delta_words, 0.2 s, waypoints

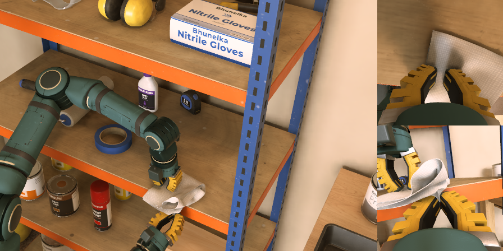R 8 1077 943, 60 -31 74, 78 0 -63, 1. L -18 1041 1035, 7 99 12, 87 0 -49, 14. Camera 2006, 3 63 78, 100 -4 0

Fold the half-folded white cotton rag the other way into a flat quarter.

R right 1 near 1 tipnear 1 tipright 1 close 1 L down 3 close 2
